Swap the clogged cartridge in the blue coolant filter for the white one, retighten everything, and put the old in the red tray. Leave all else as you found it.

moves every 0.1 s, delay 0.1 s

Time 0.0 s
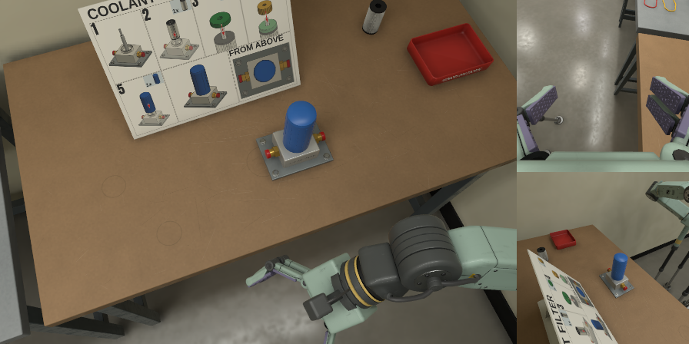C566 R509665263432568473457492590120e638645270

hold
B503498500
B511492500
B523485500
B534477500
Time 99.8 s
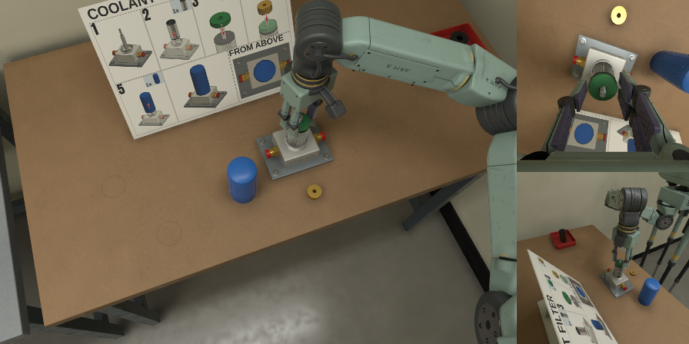C566 R525684361500600500420500440054e610649347

hold
hold
R500494500
R500485500
R503479492500498500492
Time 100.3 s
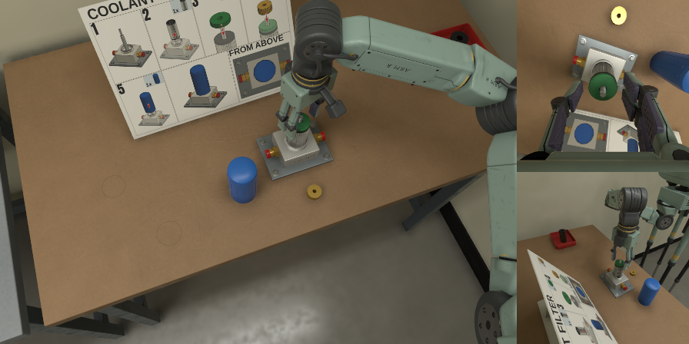C566 R525682361500600499420500440058e610648346

R508478479501494500500
R512490469500490500500
R514512466500488500500
R513532467499486500500
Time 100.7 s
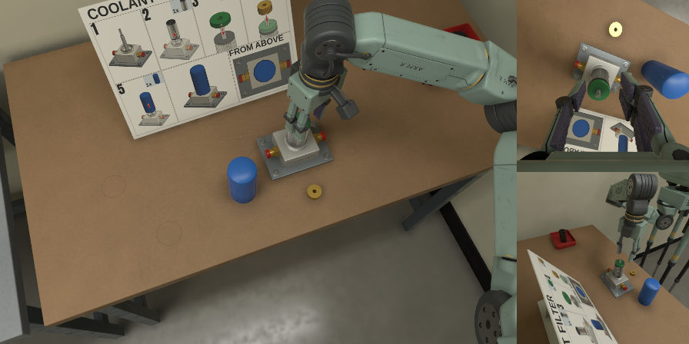C566 R528675353500600500425500434050e612645345

R512542472499486500500
R510544476499487500500e517514503
R509545477500487500500e517506500
R507538481500489500500e512506500
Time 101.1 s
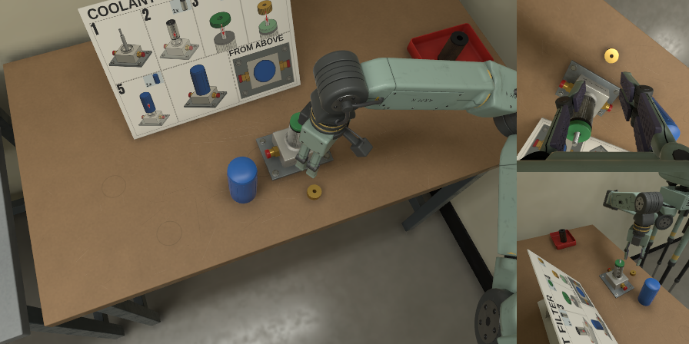C566 R533693340500600500441500419050e622652347

R506530486499492500500
R503518492499495500500
hold
hold
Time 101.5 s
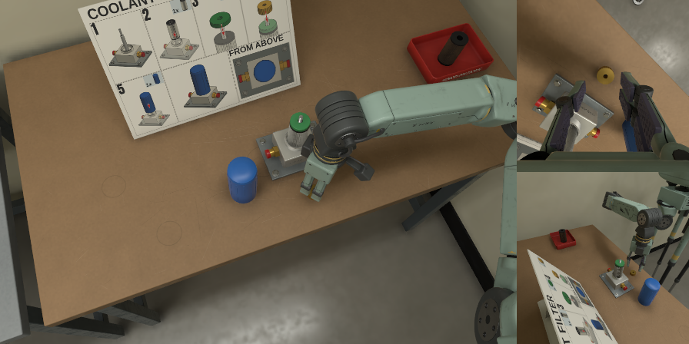C566 R535704335500600500450500413050e624656348

R500500500
hold
R500504500
R500510500
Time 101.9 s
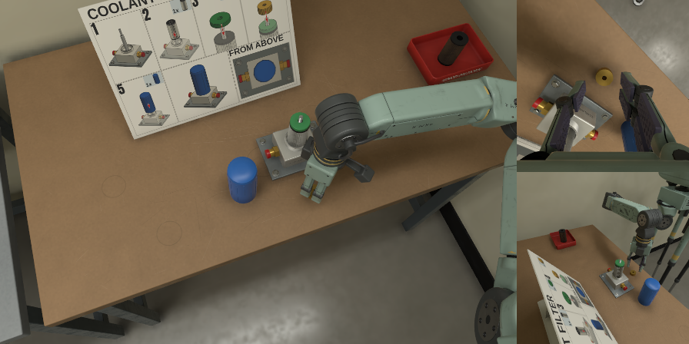C566 R535704335500600500450500413050e624656348

R500516499
R499520499
R499520499
R500518499
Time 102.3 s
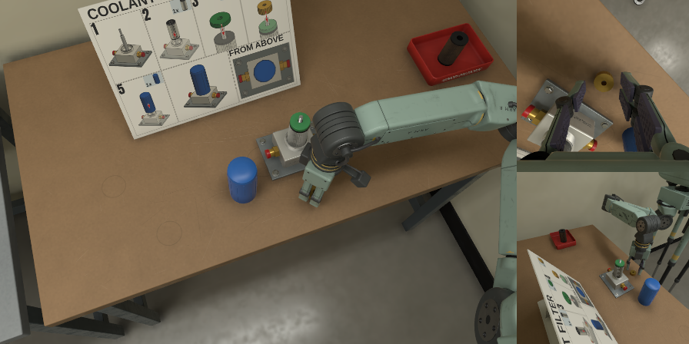C566 R535712335500600500450500413050e624659349

R500512499
R500506500
hold
hold
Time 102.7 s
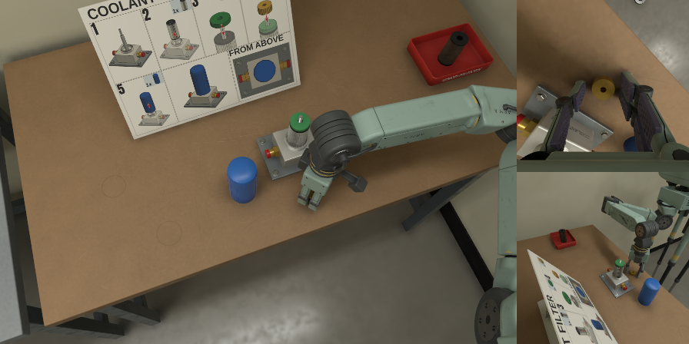C566 R535715334500600500450500413050e624661349

R500500499500500500460
R500500500500500500460
R500500500500500500460
R500500500500500500460
R500500500500500500461
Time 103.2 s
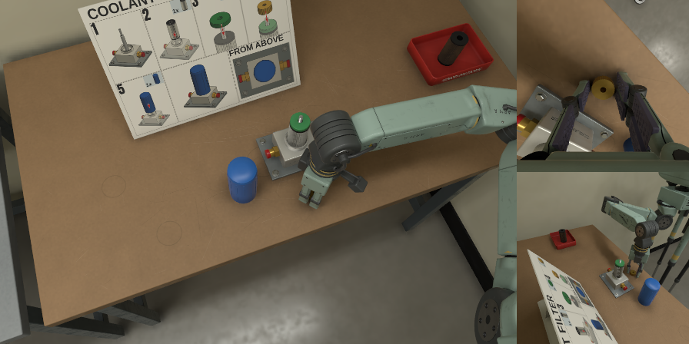C566 R535715334500600500450500413031e624661349

hold
hold
hold
hold
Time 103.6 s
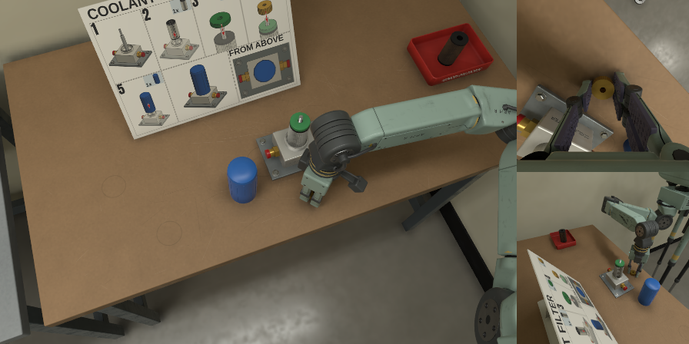C566 R535715334500600500450500413030e624661349

hold
hold
hold
R500488500
R499475501
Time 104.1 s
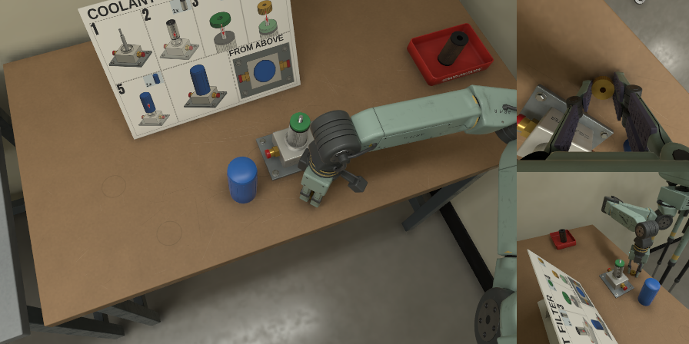C566 R535715334500600500450500413030e624661349

R498460506500501500500
R496451510500502500500
R495445513500502500500
R494445515500502500500
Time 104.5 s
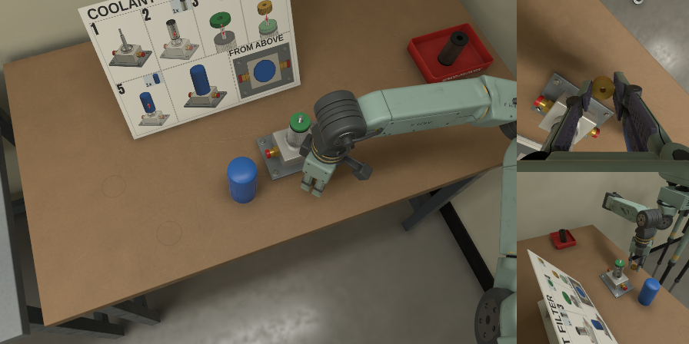C566 R534698337500600500449500414030e622652347

R493446518500502500500
R492449523500502500500
R488464533500502500500
R484482543501502500500
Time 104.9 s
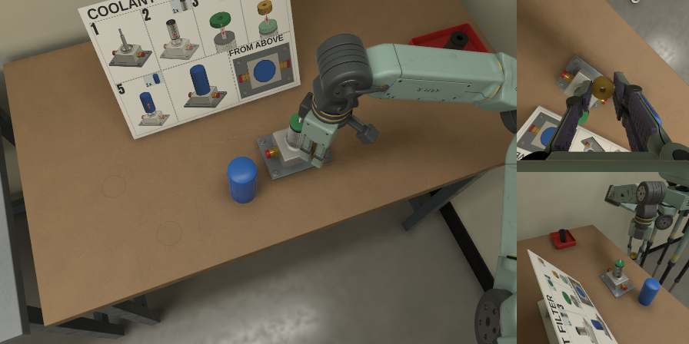C566 R531676345499600499446499416030e616644344

R485495541501502499500
R489500530
R494501516
hold
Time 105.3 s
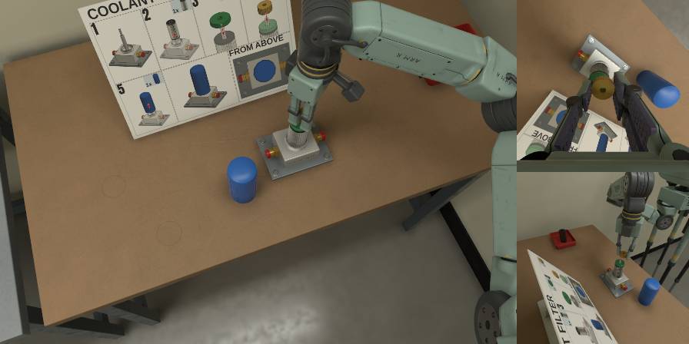C566 R526673360500600499445500417030e608644345

R500501502
hold
R500501500
R500506500
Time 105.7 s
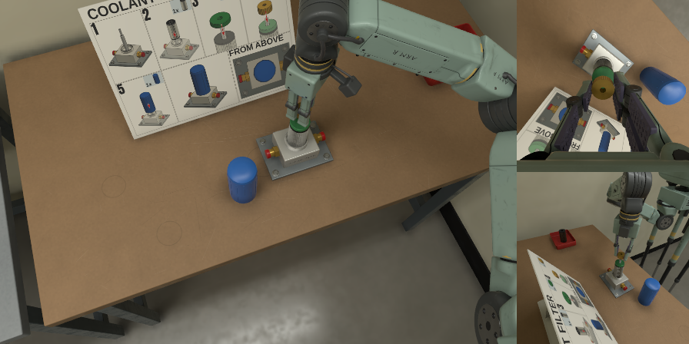C566 R525673361500600500445500417030e608644345

R500510500
R500512500
R499511500
R500510500
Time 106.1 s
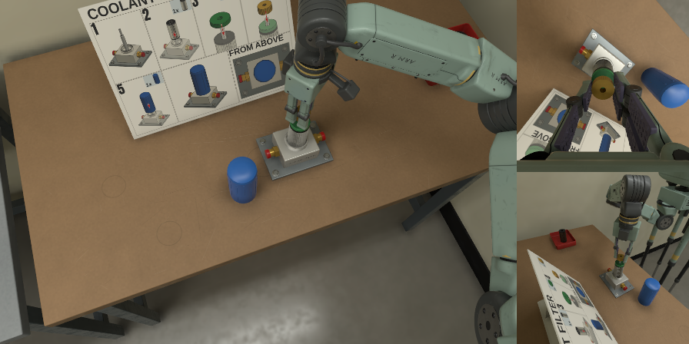C566 R525677361500600500444500417030e609646346

R500510500
R500506500
R500503500500504500500
R500503500500525500500e504493497
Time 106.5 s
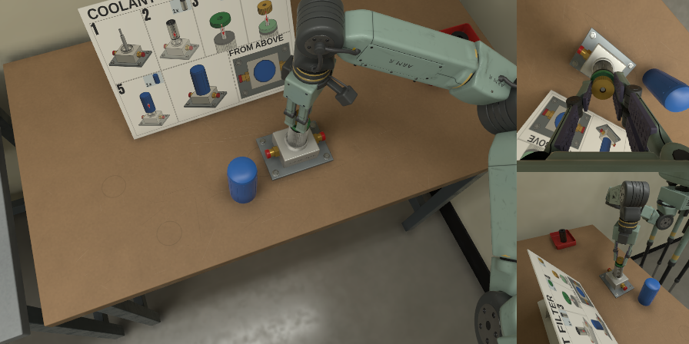C566 R525680361500600500444500417030e610647346

R500503500500548500500
R501503500500561500500
R501503500500563500500
R501503500500564500500
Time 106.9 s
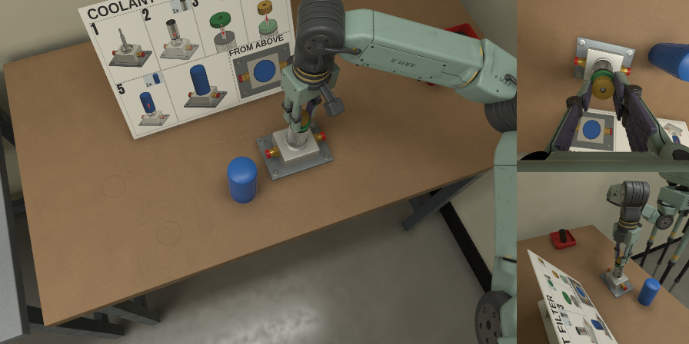C566 R525680361500600500409500458030e611643344

R501503500499565500500e502495497
R501503500499564500500
R501503500500564500500e501501501
R501503500500563500500
